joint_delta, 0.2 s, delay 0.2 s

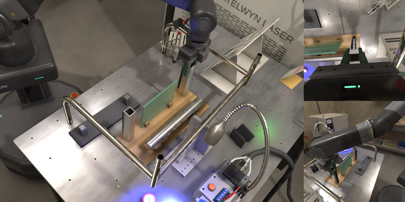R joints -61 54 52 0 74 38, 435 538 140, 1 0 -100, -39 92 -1, 25. Torso joints 391. Camera 991 89 888, -51 30 -80, 40 91 8

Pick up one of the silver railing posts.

R500489488500523500475
